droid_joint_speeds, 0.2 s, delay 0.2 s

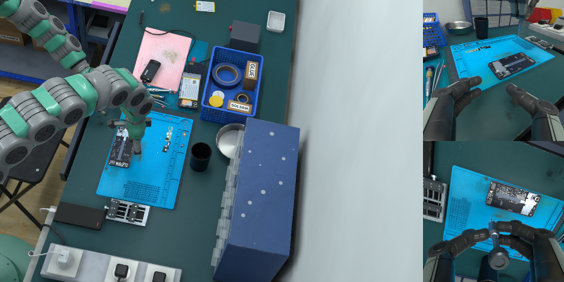R joints -27 16 1 15 -2 24 -57, 650 79 120, 0 0 -100, 12 99 0, 7, tips 0 -14 129, 12 10 131, -12 9 131. L joints 17 15 30 26 20 15 -42, 610 282 56, 47 -72 -51, -84 -54 0, 40, tips 0 29 145, 12 -28 146, -12 -28 147. Camera 455 -762 1531, 26 48 -84, 95 -29 13

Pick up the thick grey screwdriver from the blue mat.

[0.10, 0.01, -0.08, -0.02, 0.10, 0.02, 1.50, 1.00, 0.000, 0.000, 0.000, 0.000, 0.000, 0.000, 0.000, 0.000, 0.000, 0.00, 0.00, 0.01, 0.00, -0.02, 0.00, 0.01, 0.68, 0.000, 0.000, 0.000, 0.000, 0.000, 0.000, 0.000, 0.000, 0.000]
